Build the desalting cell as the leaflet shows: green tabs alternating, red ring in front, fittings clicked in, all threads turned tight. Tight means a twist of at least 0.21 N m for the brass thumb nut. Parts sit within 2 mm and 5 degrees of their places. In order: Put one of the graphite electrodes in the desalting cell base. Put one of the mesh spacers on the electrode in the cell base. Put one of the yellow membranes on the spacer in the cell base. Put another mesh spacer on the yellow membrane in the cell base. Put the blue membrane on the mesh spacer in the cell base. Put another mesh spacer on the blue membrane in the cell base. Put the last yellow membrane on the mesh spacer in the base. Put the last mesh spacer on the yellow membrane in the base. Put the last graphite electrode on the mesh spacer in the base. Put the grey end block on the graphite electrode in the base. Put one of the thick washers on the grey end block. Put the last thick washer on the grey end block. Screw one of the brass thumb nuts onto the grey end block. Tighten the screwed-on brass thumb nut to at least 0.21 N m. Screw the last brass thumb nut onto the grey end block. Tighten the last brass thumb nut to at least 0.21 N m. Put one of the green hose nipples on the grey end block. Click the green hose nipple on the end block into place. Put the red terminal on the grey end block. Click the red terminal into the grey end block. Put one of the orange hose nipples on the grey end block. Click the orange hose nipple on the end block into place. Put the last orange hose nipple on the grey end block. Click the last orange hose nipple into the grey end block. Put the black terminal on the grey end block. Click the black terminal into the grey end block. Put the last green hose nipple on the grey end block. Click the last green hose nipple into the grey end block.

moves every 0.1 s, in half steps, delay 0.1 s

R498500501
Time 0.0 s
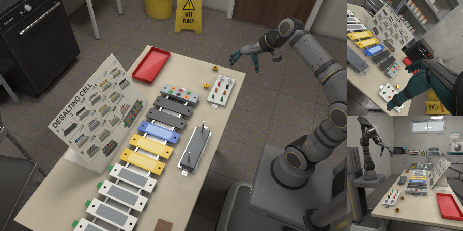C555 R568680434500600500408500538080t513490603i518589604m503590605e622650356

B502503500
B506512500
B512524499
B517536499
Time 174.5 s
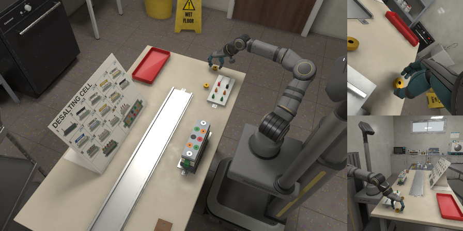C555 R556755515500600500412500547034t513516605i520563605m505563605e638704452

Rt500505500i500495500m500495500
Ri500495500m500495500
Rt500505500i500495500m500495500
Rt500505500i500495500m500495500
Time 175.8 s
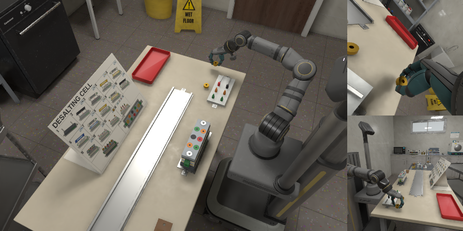C555 R556749514500600501410500545020t513522604i520555605m505556605e638704452

R484396433499456498500
R477426405499456498500
R472454384499456498500
R471478371500458500500e521498485
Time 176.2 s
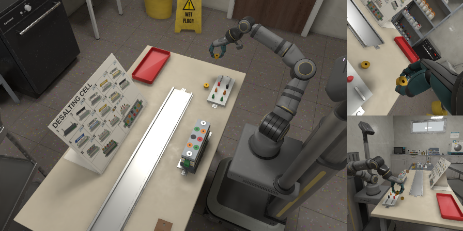C555 R554730507500600501403500523020t513522604i520555605m505555605e636702451

R470492365498462501500e522502487
R469498363497462499500e519504489
R469502363497464499500e511502491
R469502363497464499500e507502496
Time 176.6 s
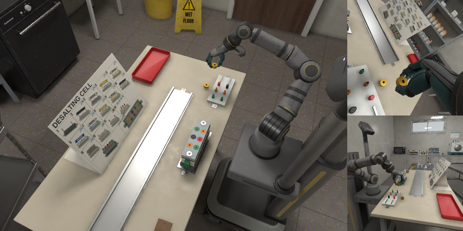C555 R549725482500600501400500496020t513522604i520555605m505555605e640702448

R469502363497464499500
R469502363497462499500
R467502364500462500500
R467502364500464500500e477494511
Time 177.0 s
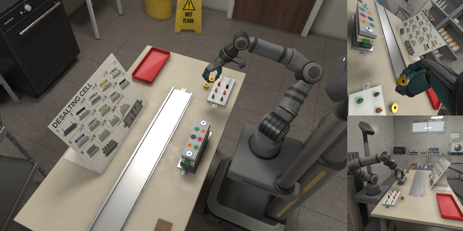C555 R544726458500600501403500475020t513522604i520555605m505555605e640701448

R467500364498464501500t500511497
R468500363497464499500
R469500363497464499500
R468502363497464499500e444478512
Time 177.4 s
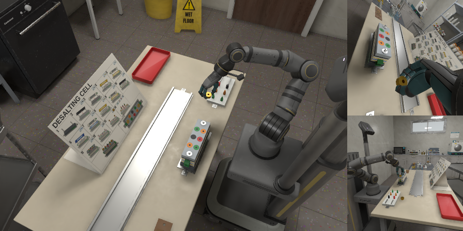C555 R538725435500600501411500454020t513522604i520555605m505555605e635699449

R471504371498464501500e439480510
R477514398498472501500e448486510
R484522428498480501500
R489520462
